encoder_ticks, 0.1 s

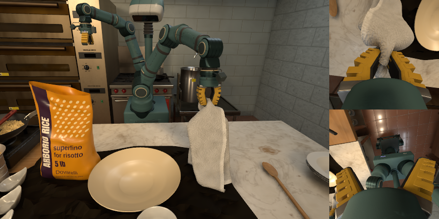R joints -43 19 6 77 -15 99 49, 390 48 448, 0 0 -100, 0 -100 0, 87. L joints 1 -25 -102 78 -18 71 -17, -215 661 267, -3 11 -99, 100 1 -3, 10. Torso joints 129. Camera 5 1302 490, -8 -93 -36, -100 8 2
1553,2265,2116,2924,1877,3177,2605,87,2064,1768,893,2933,1843,2855,1853,10,129

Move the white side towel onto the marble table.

1553,2264,2116,2925,1877,3177,2605,87,2101,1767,900,3015,1844,2823,1848,9,129
